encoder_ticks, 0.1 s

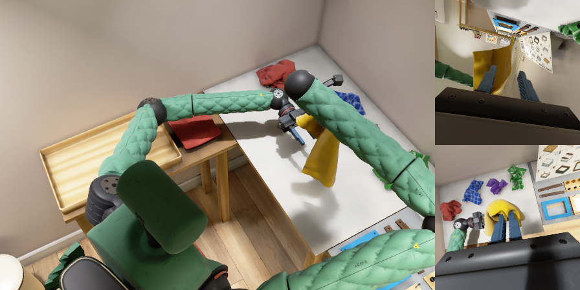R joints 115 34 -87 116 81 -103 98, 706 -66 526, 53 -21 -82, -35 -94 1, 8. L joints 62 37 -70 85 -31 64 -87, 810 31 183, -30 -95 -14, 95 -30 0, 44. Torso joints 690. Base. Camera -148 -445 1620, 40 41 -82, 67 -74 -4
3356,2434,1055,3369,2969,875,3168,8,2753,2475,1249,3009,1699,2779,1057,44,690,0,0,2048

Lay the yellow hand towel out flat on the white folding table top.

3357,2433,1055,3370,2969,874,3169,6,2731,2456,1264,3005,1719,2780,1039,44,690,0,0,2048
